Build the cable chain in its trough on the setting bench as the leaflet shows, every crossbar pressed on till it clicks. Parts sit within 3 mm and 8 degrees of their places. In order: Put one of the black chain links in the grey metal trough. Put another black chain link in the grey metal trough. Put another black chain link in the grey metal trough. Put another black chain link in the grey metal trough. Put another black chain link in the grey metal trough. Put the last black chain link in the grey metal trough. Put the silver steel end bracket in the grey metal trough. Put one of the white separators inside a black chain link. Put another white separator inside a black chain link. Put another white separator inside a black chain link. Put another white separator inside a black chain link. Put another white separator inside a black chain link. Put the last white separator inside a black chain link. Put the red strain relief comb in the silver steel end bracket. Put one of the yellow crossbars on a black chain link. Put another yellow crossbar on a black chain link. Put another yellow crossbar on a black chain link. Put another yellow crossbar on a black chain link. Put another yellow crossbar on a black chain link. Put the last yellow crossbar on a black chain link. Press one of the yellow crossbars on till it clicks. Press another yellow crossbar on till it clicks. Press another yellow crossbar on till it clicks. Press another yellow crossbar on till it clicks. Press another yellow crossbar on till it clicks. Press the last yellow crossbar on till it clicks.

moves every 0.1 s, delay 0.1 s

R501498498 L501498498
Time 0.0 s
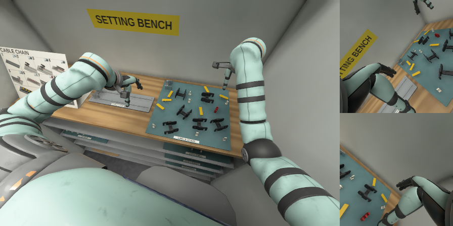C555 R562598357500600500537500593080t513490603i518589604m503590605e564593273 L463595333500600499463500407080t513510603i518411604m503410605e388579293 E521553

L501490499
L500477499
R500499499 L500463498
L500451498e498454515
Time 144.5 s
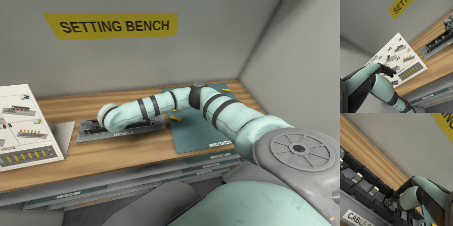C551 R455623332498600509494491599000t514533604i515545606m506538553e530577326 L391570248500600499549499413080t513510603i518411604m503410605e382547159 E471547

R503497500
R502500500
R501502499
R501503499
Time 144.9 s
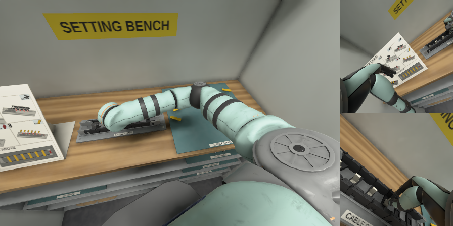C551 R455623332497600509494490599000t514533604i515545606m506538553e530577326 L391570247500600499549499413080t513510603i518411604m503410605e382547159 E471547

R502503500
R502502499
R502502499
hold
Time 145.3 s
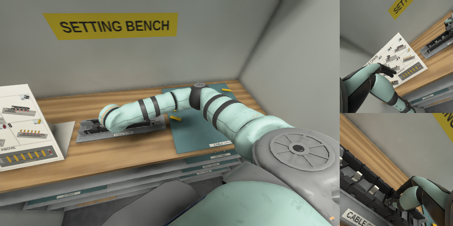C551 R456625332498600509494490599000t514533604i515545606m506538553e530578326 L391570247500600499549499413080t513510603i518411604m503410605e383547159 E471547

R501500500
hold
hold
Rt501507498i500493498
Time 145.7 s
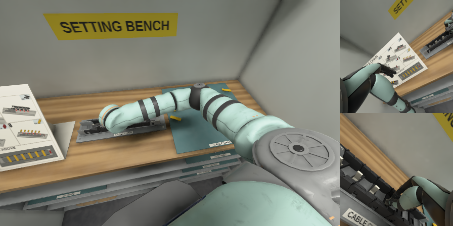C551 R455625332498600510494490599000t514533604i515545606m506538553e530578326 L391570248500600499549499413080t513510603i518411604m503410605e382547159 E471547

Rt500503499i500497499
R502499499t500499500i501500500
Ri501501500
Rt500498500i500502500
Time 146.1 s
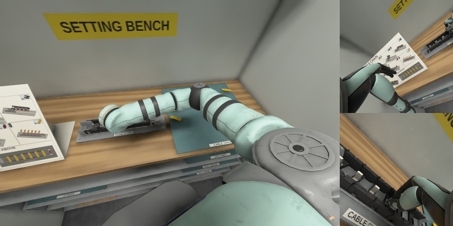C551 R456625332498600510494490599000t514532604i514546606m506538553e530578326 L391570248500600499549499413080t513510603i518411604m503410605e382547159 E471547

R501498500t500498500
R501496500i499502500
R501494499m500500501
R501484499m500499504
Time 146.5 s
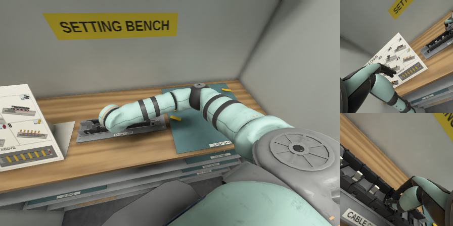C551 R456624332497600509494490599000t514530605i514548606m506538553e530578326 L391570247500600499549499413080t513510603i518411604m503410605e382547159 E471547

R504474501t499500500m500499503
R514469507m500499506
R526470515499499499500
R541481524499498499500m500501503
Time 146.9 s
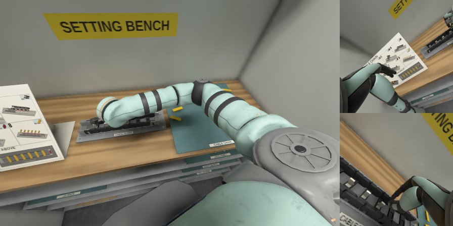C551 R460613334497600509494490599000t513530605i514549606m506536558e536571330 L391570247500600499549499413080t513510603i518411604m503410605e383547159 E471547

R553493530499498500500m500500503
R558498533499498500500
R559499533499498499500
R559499532499498499500
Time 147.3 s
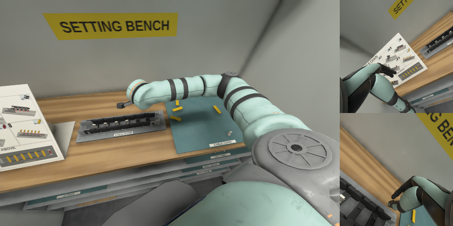C552 R482610347497600508490492599000t513530605i514549606m506536562e564568330 L391570247500600499549499413080t513510603i518411604m503410605e382547158 E471547

R558499530499497499500
R560498525499497499500
R563498519499497500500
R565499510499497500500
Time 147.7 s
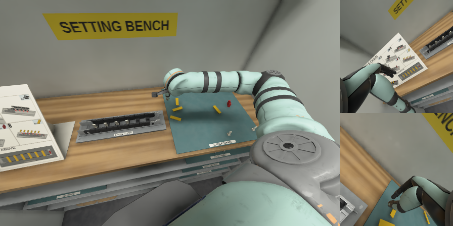C552 R509610360498600506486494599000t513530605i514549606m506536562e590559321 L391570247500600499549499413080t513510603i518411604m503410605e382547158 E471547

R566499503499498500500e548460465
R565498495499497499500e541452461
R564498489499497499500e531447459
R563499483498498500500
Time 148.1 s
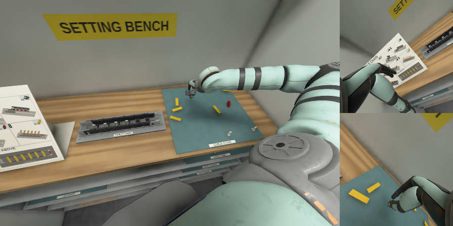C551 R534610361499600505481495598000t513530605i514549606m506536562e605545309 L391570248500600499549499413080t513510603i518411604m503410605e382547158 E471547

R562498478498497500500
R560499475
R560499473499498499500
R559498471498497499500
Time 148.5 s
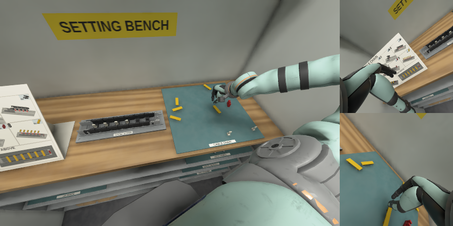C551 R562610352499600504477496597000t513530605i514549606m506536562e610520290 L391570248500600499549499413080t513510603i518411604m503410605e382547159 E471547

R559498470498497500500
R560499470498498500500
R560500470498498500500
R557501472
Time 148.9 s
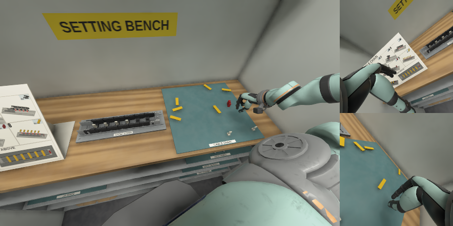C551 R591610337500600501472499596000t513530605i514549606m506536562e613510268 L391570248500600499549499413080t513510603i518411604m503410605e382547159 E471547

R549504475499499499500
R531512484499499499500
R514518493
R504513499
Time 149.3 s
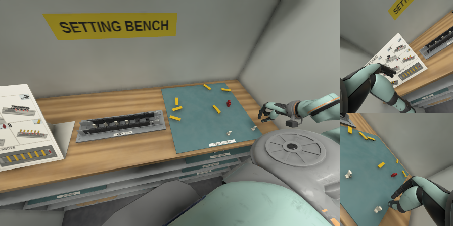C551 R609614328500600501470499595000t513530605i514549606m506536562e617516260 L391570248500600499549499413080t513510603i518411604m503410605e382547159 E471547

hold
R500499500
hold
Rt500498500i499502499
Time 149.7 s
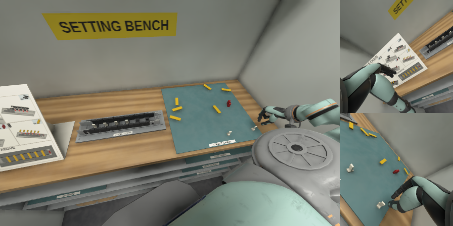C551 R609616328500600500470500596000t513530605i514549606m506536562e617517260 L391570248500600499549499413080t513510603i518411604m503410605e382547159 E471547

R500500499t500495500i499505499
R500503500
R499508500
R499513500
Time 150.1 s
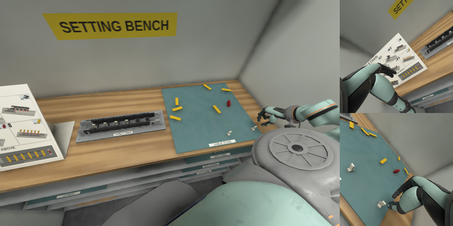C551 R609617328500600500470500596005t513526605i513552605m506536562e617518260 L391570248500600499549499413080t513510603i518411604m503410605e382547159 E471547

R500515499500499500500
R500514499
R500511500
R499507500
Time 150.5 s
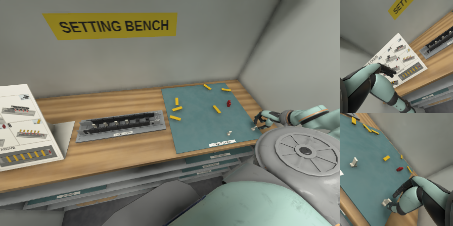C551 R609625328500600500470500595007t513525604i513553605m506536562e620525261 L391570248500600499549499413080t513510603i518411604m503410605e382547159 E471547

hold
R500499499
hold
hold
Rt500503500i500498500
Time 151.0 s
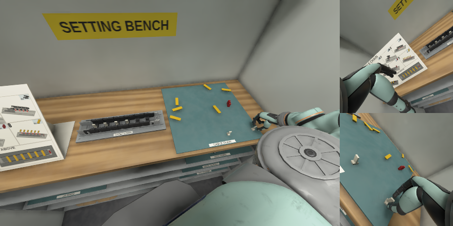C551 R609626328500600500470500595007t513525604i513553605m506536562e620525261 L391570248500600499549499413080t513510603i518411604m503410605e382547159 E471547

Rt500505500i500496500
Rt500505500
Rt500505500i500496500
Rt500505500i500496500
Rt500505500i501496500
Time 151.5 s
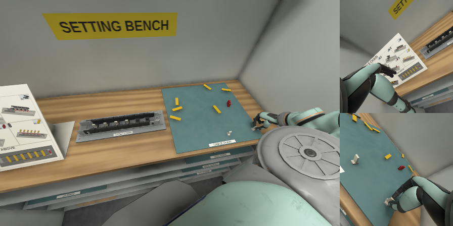C551 R609626328500600500470500595000t513531605i513549605m506536562e620525261 L391570248500600499549499413080t513510603i518411604m503410605e382547159 E471547

Rt500505500i501496500
Rt500501500i500499500
Rt501505498i501495498m500500499
Rt501508496i501492496m500500497
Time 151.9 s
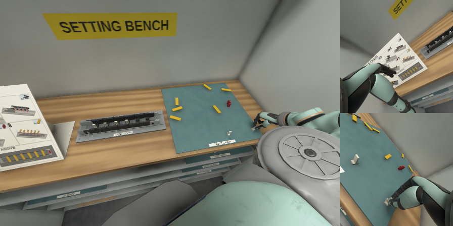C551 R609626328500600500470500595000t513533605i514547606m506536562e620525261 L391570248500600499549499413080t513510603i518411604m503410605e382547159 E471547

R500497500i501492497
R500487500t501508497m500500497
R500475500m500500497
R497461500500501500500
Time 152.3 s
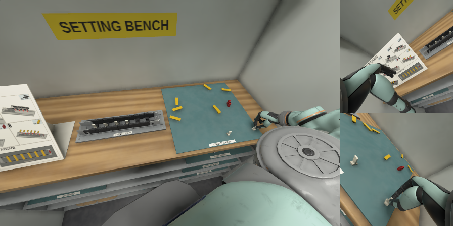C551 R609624328500600500470500595000t513534604i514546605m506536559e620523261 L391570248500600499549499413080t513510603i518411604m503410605e382547159 E471547

R491453502m500500497
R471466509501501500500
R450484516501501501500
R441494520501502501500m500500498
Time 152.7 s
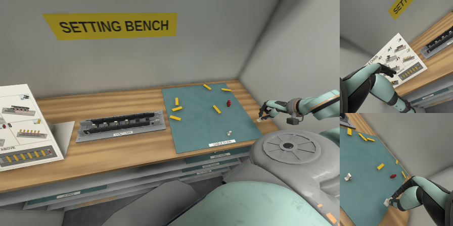C551 R603608330501600501471499596000t513534604i514546605m506536556e613509261 L391570248500600499549499413080t513510603i518411604m503410605e382547159 E471547

R440498521
R440499521501502501500
R439499520501503501500m500501499
R439499518502502501500
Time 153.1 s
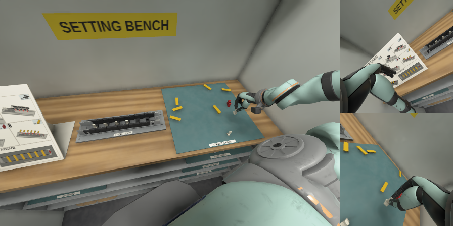C552 R577607339500600501474499597000t513534604i514546605m506536554e608507276 L391570248500600499549499413080t513510603i518411604m503410605e382547159 E471547

R439498516502502501500
R438498514502502501500
R438498510502502501500
R437498506502503501500
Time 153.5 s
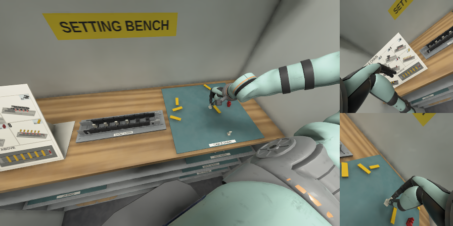C551 R546607347499600503479497598000t513534604i514546605m506537553e611531299 L391570248500600499549499413080t513510603i518411604m503410605e382547159 E471547

R437498502502503500500
R437498498502502500500e457565546
R436499493502502500500
R437498487502502500500
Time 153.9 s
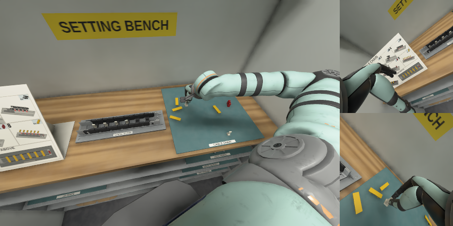C552 R518607347499600504483496598000t513534604i514546605m506537553e593561318 L391570248500600499549499413080t513510603i518411604m503410605e382547159 E471547

R439498483502502500500
R440499482502502500500
R440499482
R440498482501501501500
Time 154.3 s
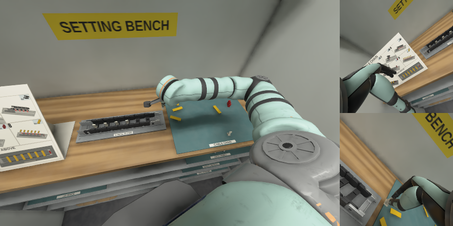C551 R490607341499600506486494599000t513534604i514546605m506537553e563572329 L391570247500600499549499413080t513510603i518411604m503410605e382547159 E471547

R443501482501502501500
R458515486
R476528492501501501500
R491529497
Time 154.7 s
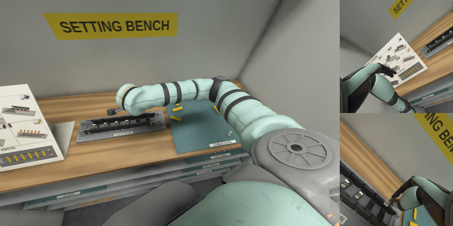C551 R468612334500600507488493599000t513534604i514546605m506537553e543577329 L391570247500600499549499413080t513510603i518411604m503410605e383547159 E471547

R501524499
R503513500
hold
hold
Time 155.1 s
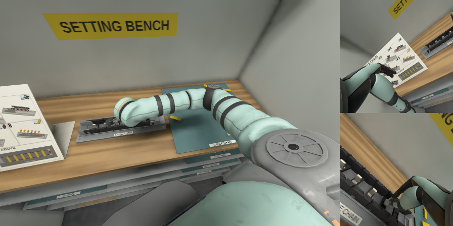C551 R466621334499600508489492599000t513534604i514546605m506537553e542581327 L391570247500600499549499413080t513510603i518411604m503410605e382547159 E471547

hold
hold
hold
R503499500
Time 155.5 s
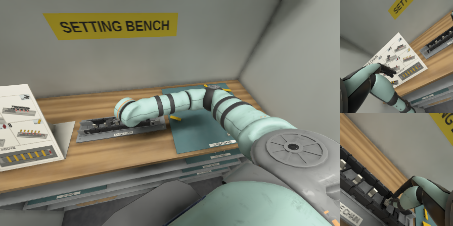C551 R467621334499600508489492599000t513534604i514546605m506537553e543581327 L391570247500600499549499413080t513510603i518411604m503410605e383547159 E471547

R504499500
hold
R501498500
hold
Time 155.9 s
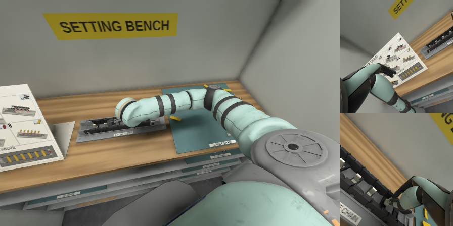C551 R467621334499600508489492599000t513534604i514546605m506537553e543581327 L391570247500600499549499413080t513510603i518411604m503410605e382547159 E471547

hold
R502500499t501507498i502491497m500500499
R502502499501499500500
R502503499501498501500
R502504499
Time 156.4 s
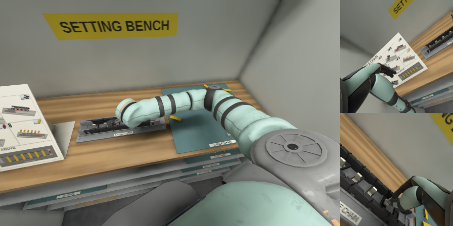C551 R467622334498600509487491599000t513534604i515546605m506537553e544581327 L391570247500600499549499413080t513510603i518411604m503410605e382547159 E471547

R502504499500500500500
R501503499
R501503500
R501503500
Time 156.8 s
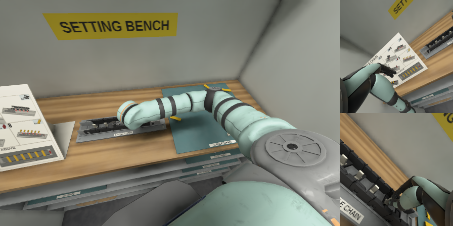C551 R467624334498600508487491599000t513534604i515546605m506537553e544582326 L391570247500600499549499413080t513510603i518411604m503410605e382547159 E471547

R501502500
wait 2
Rt501504499i500496499
R502499499t500499500i500499500
Ri500501500
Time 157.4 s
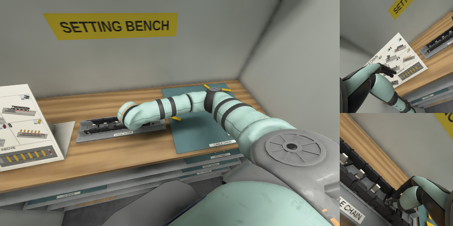C551 R467625334498600509487491599000t513533604i514546605m506537552e544583326 L391570248500600499549499413080t513510603i518411604m503410605e382547159 E471547

R501499500t500498500i500501500
Rt500498500i500502500
hold
R502496499
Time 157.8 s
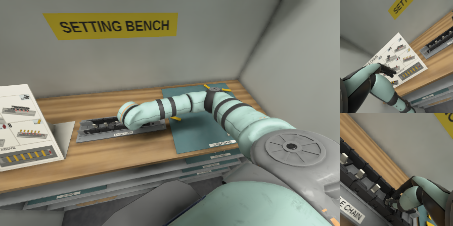C551 R467625334498600508487491599000t513531605i514547606m506537552e544583326 L391570247500600499549499413080t513510603i518411604m503410605e382547159 E471547

R502493499t500499500m500499504
R501484500i499501500m500498506
R503474502m500498506
R514470510500500501500m499500505
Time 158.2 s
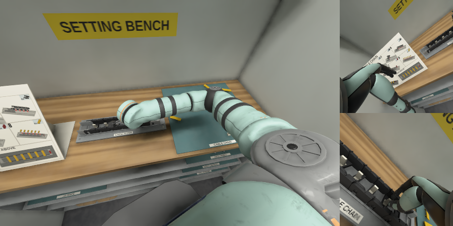C551 R467621334498600509487491599000t513530605i514549606m506536556e544581327 L391570247500600499549499413080t513510603i518411604m503410605e382547159 E471547

R528472521499500502500m500500502
R542483532498500503500m500500502
R551494539498501503500m500500502
R556498540499501503500
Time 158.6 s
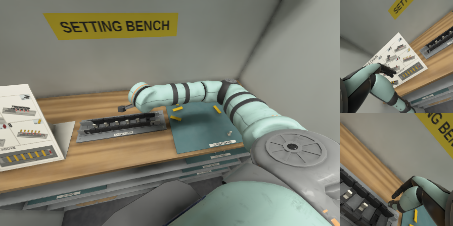C551 R479611343495600507487492599000t513530605i514549606m506535560e558575329 L391570247500600499549499413080t513510603i518411604m503410605e383547159 E471547

R558499536499500503500m500501501
R563499522498500504500m500501501
R566498507498501504500e563468472
R567498493499501504500
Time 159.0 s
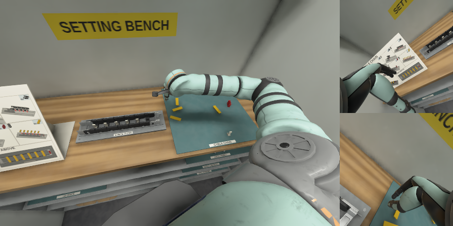C552 R504611357490599504488495599000t513530605i513549606m505536562e586567322 L391570247500600499549499413080t513510603i518411604m503410605e382547158 E471547

R566499481498500504500
R563499473498500504500
R560499468498501504500
R558499465498501503500
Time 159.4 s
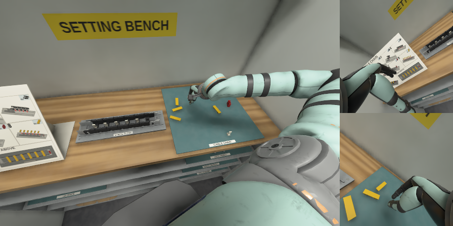C551 R536611349483598503489495599000t513530605i513549606m505536562e611534299 L391570248500600499549499413080t513510603i518411604m503410605e382547159 E471547

R557499463497500503500e489422461
R557499462497500503500e491445459
R559498463497501503500e501468452
R558500464497501503500e513489444
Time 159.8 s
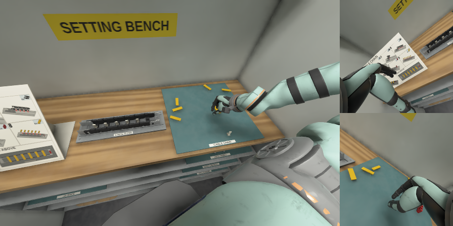C551 R558611335479598501489497599000t513530605i513549606m505536562e608511286 L391570248500600499549499413080t513510603i518411604m503410605e382547159 E471547

R551503468498501503500e519506441
R533512478498501503500e517517463
R516519489e512519490
R505513497e506511502
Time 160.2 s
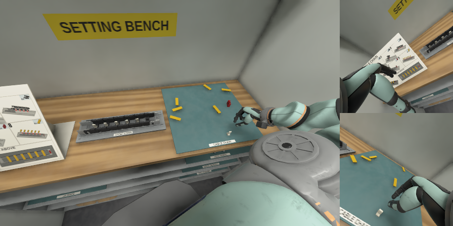C551 R578613322474597499490499599000t513530605i513549606m505536562e614512264 L391570248500600499549499413080t513510603i518411604m503410605e382547159 E471547

hold
hold
hold
R501499499
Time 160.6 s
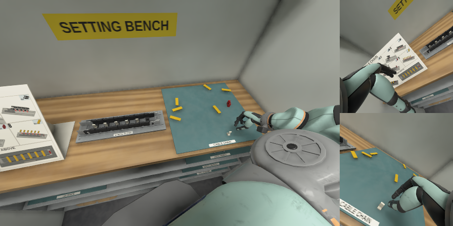C551 R579617321474597498490500600000t513530605i513549606m505536562e616515263 L391570248500600499549499413080t513510603i518411604m503410605e382547159 E471547

hold
R499503500500499500500t500495500i499504500
R496511499
R495516499500499500500
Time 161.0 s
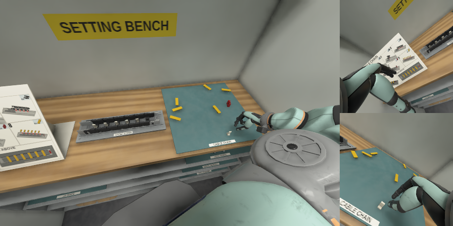C551 R579618321474597497489500599003t513528605i513551606m505537563e617517266 L391570248500600499549499413080t513510603i518411604m503410605e382547159 E471547

R495517500
R496514499
R497509499
R499504499
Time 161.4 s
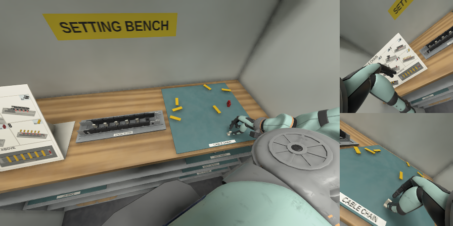C551 R577625321474597497489500599007t513525605i513553606m505537563e618522271 L391570248500600499549499413080t513510603i518411604m503410605e382547159 E471547

hold
hold
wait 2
R499499500
R498499499
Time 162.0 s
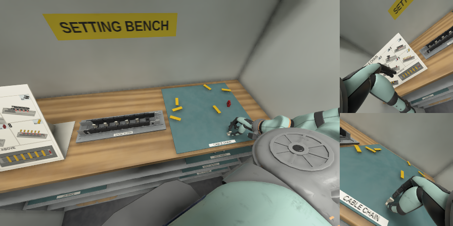C551 R577626321474597497489500599007t513525605i513553606m505537563e618522272 L391570248500600499549499413080t513510603i518411604m503410605e382547159 E471547

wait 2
R500499500
hold
Rt500506500i501494500
hold
